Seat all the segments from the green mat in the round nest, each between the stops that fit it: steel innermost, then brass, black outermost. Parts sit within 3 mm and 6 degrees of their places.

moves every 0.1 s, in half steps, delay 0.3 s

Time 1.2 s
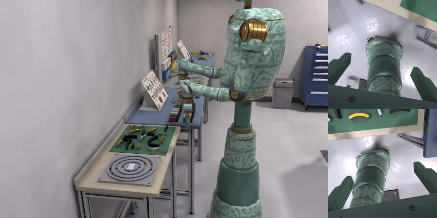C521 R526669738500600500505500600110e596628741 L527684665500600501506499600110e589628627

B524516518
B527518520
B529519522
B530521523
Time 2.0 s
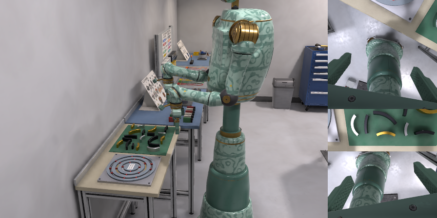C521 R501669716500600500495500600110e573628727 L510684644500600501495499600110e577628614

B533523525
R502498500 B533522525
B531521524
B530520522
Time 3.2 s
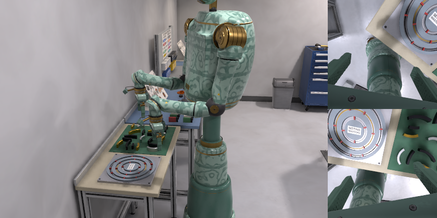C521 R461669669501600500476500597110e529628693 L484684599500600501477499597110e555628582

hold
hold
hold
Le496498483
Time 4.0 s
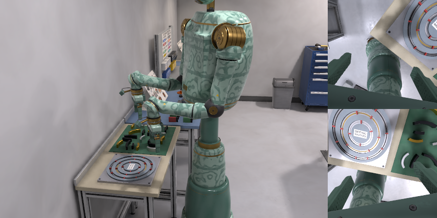C521 R458669664500600500474500597110e524628688 L482684595499600500475500597110e553628577

Le465474432
Le462470438
L500498498e462466442
L504488486502498500500e477474450
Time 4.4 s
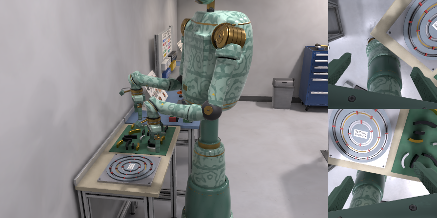C521 R458669664500600500474500597110e524628688 L482684595499600500475500597110e547625563

L508470475502496500500e498482457
L512448457500494498500
L516432442500490498500
L518424434500488500500
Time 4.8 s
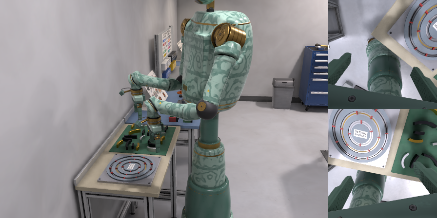C521 R458669664500600500474500597110e524628688 L482681592499600500473499596110e541618549

L518422432500490500500
L516422432500490498500
L516422432500488498500
L518420432500488498500
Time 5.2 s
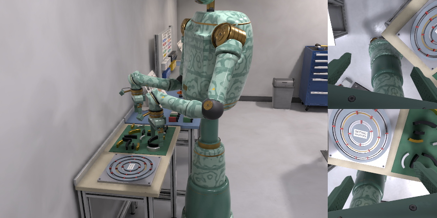C521 R458669664500600500474500597110e524628688 L486666579499600501467499594110e546612537

L518420432500490498500
L516422432500490500500
L518422432500490500500
L518420432500488498500
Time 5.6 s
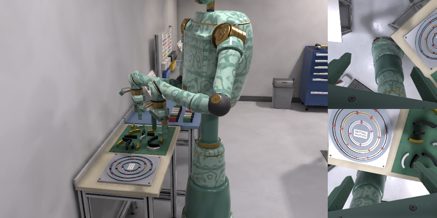C521 R458669664500600500474500597110e524628688 L489651567499600501460499592110e548605526

L516420432500488498500
L514436445500492498500e523450467
L510456461500494498500
L505476480
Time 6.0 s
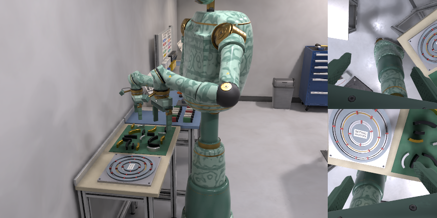C521 R458669664500600500474500597110e524628688 L493635553499600501453499588110e553592514

L501490492498498500500
hold
hold
hold
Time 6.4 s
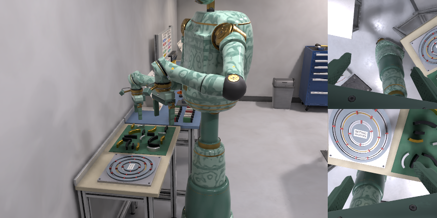C521 R458669664500600500474500597110e524628688 L495627546499600501450499586110e557583509

Re488500529
R500498500e473498563
Re459492585
R500500502e451484590
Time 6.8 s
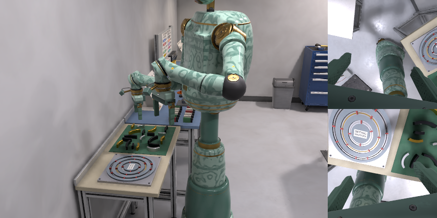C521 R458669664500600500474500597110e524628688 L495627546499600500450499586110e557583509

Re445476589
Re439468584
Re436458578
Re435450569
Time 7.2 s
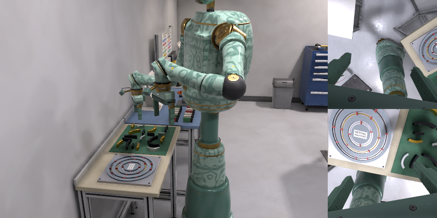C521 R458669664500600501474499597110e517626703 L495627546499600500450499586110e557583509

Re435446561
Re434442551
Re437440541
Re439438532
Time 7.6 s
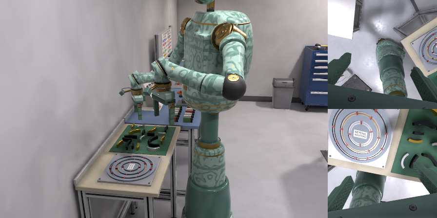C521 R458669664500600501474499597110e504618719 L495627546499600500450499586110e557583509

Re442436524
Re445436516
Re448436511
Re449438503
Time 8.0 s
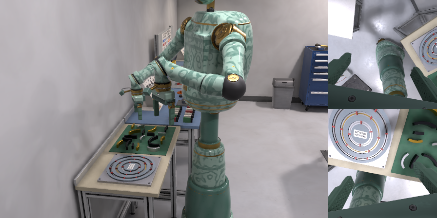C521 R458669664500600501474499597110e491606727 L495627546499600500450499586110e557583509

Re452438497
Re455438491
Re458436486
Re458436480
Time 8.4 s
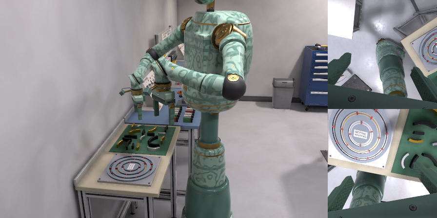C521 R458669664500600500474500597110e478590729 L495627546499600500450499586110e557583509

Re470452484
hold
hold
hold
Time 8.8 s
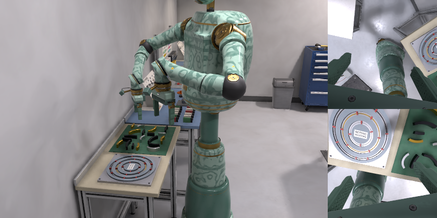C521 R458669664500600500474500597110e471580726 L495627546499600500450499586110e557583509

hold
L500500500
L500504500e501496496
L500508500e499492494
Re499504504 L502510500e499496494
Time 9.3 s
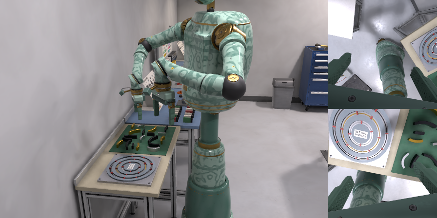C521 R458669664500600500474500597110e469578725 L495627546499600500450499586110e557583509

Re497504504 L502512500e501500494
Re497506506 L502516500e501506494
R502498500e499508506 L500520500e499510496
Re499510508 L500522500e499514496
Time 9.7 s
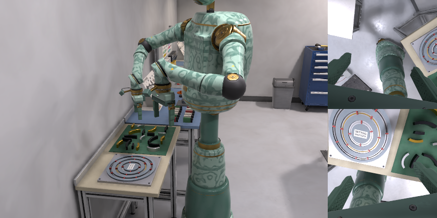C521 R458669664501600500474500597110e469578726 L495629546499600500450500586110e557582508

Re497510508 L500524500e501516496
Re497512508 L502528500e501520496
R500498500e497514508 L502530500e501522496
Re497514508 L502532500e498526498
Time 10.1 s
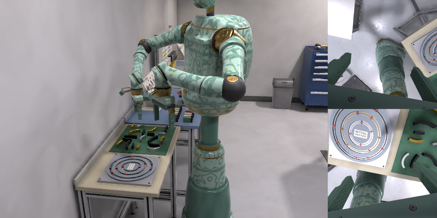C521 R458669664500600500474500597110e469580727 L495633546499600500450499586110e556584507

Re497516508 L500534500e498528498
Re499516508 L500536500e498530498
Re499516508 L500540500e500532498
Re497514508 L500540500e500532498
